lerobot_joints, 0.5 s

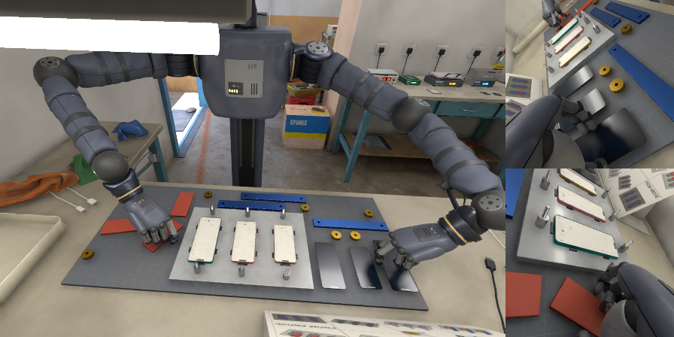R joints 90 54 -118 102 95 -27 -17, 512 -188 7, 0 0 -100, 52 85 0, 33, tips 15 13 109, 15 80 110, 6 43 74, -10 40 66, -22 39 60. L joints 66 51 -69 52 114 -85 -96, 563 392 31, 0 0 -100, 1 100 0, 40, tips 15 -19 124, 23 -73 125, 6 -75 125, -10 -43 56, -22 -42 51. Torso joints 655. Base. Camera 899 58 533, -80 -2 -60, -4 100 2
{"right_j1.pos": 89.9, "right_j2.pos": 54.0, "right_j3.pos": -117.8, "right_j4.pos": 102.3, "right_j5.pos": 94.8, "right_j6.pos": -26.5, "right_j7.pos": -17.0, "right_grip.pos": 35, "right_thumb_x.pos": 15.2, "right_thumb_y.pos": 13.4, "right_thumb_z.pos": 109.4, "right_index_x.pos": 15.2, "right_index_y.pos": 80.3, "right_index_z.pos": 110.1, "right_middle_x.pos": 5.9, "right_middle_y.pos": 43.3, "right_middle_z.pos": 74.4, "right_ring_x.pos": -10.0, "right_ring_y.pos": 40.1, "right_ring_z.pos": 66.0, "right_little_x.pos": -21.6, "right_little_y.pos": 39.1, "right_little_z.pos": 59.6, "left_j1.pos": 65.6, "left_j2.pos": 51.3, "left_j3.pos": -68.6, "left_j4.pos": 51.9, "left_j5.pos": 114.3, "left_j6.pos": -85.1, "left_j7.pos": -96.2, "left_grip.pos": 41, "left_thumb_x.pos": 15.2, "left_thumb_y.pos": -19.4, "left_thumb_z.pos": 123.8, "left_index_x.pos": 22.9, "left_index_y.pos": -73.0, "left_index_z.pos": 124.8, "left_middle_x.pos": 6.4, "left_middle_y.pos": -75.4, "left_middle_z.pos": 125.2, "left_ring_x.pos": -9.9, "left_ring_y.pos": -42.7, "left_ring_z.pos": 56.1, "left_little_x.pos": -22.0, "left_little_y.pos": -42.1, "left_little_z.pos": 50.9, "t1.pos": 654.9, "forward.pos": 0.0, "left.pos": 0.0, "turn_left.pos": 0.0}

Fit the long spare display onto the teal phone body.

{"right_j1.pos": 89.5, "right_j2.pos": 53.8, "right_j3.pos": -117.9, "right_j4.pos": 102.0, "right_j5.pos": 94.9, "right_j6.pos": -26.3, "right_j7.pos": -17.3, "right_grip.pos": 24, "right_thumb_x.pos": 16.0, "right_thumb_y.pos": 20.2, "right_thumb_z.pos": 106.7, "right_index_x.pos": 16.1, "right_index_y.pos": 73.3, "right_index_z.pos": 107.2, "right_middle_x.pos": 5.9, "right_middle_y.pos": 43.3, "right_middle_z.pos": 73.4, "right_ring_x.pos": -10.1, "right_ring_y.pos": 40.1, "right_ring_z.pos": 66.1, "right_little_x.pos": -21.4, "right_little_y.pos": 39.2, "right_little_z.pos": 59.6, "left_j1.pos": 65.5, "left_j2.pos": 51.0, "left_j3.pos": -68.7, "left_j4.pos": 51.6, "left_j5.pos": 114.1, "left_j6.pos": -85.1, "left_j7.pos": -96.3, "left_grip.pos": 26, "left_thumb_x.pos": 16.2, "left_thumb_y.pos": -28.8, "left_thumb_z.pos": 122.2, "left_index_x.pos": 22.7, "left_index_y.pos": -70.4, "left_index_z.pos": 124.4, "left_middle_x.pos": 6.3, "left_middle_y.pos": -69.8, "left_middle_z.pos": 124.2, "left_ring_x.pos": -10.0, "left_ring_y.pos": -42.9, "left_ring_z.pos": 56.0, "left_little_x.pos": -21.7, "left_little_y.pos": -42.1, "left_little_z.pos": 50.7, "t1.pos": 654.4, "forward.pos": 0.0, "left.pos": 0.0, "turn_left.pos": 0.0}
